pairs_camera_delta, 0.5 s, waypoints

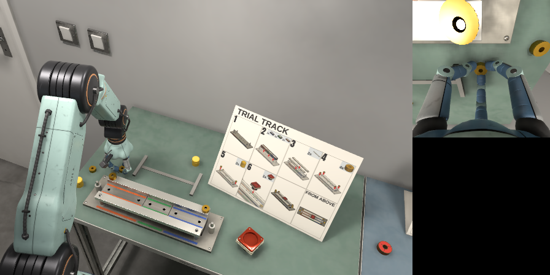R -302 108 1260, -6 70 72, -64 -58 51, 19, tips 0 -18 147, 15 8 147, -14 8 147. Base. Camera 1011, 6 -70 -71

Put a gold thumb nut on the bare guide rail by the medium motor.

position x=+9 y=-47 z=-57 grip=-15 thumb thumb_x=+0 thumb_y=+8 thumb_z=-3 index index_x=-10 index_y=-6 index_z=-5 middle middle_x=+9 middle_y=-5 middle_z=-5 | base forward=+0 left=+0 turn_left=+0.0
